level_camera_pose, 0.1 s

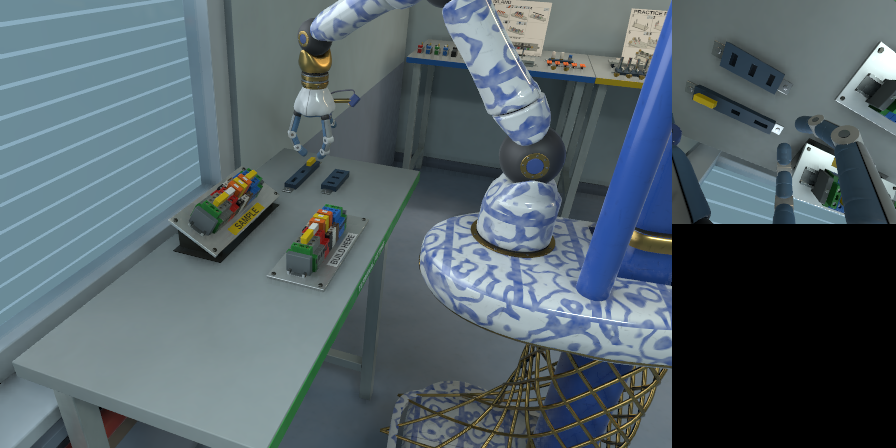R -34 438 1117, 1 100 2, -36 2 -93, 95, tips 0 -119 120, 20 12 147, -20 12 147. Base. Camera 551, 2 49 87, 100 -4 0
R491610529501600502464502407095t500500500i500500500m500500500 B500500500

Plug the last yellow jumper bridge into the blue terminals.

R491610543501600502464502407094i500500501m501500500
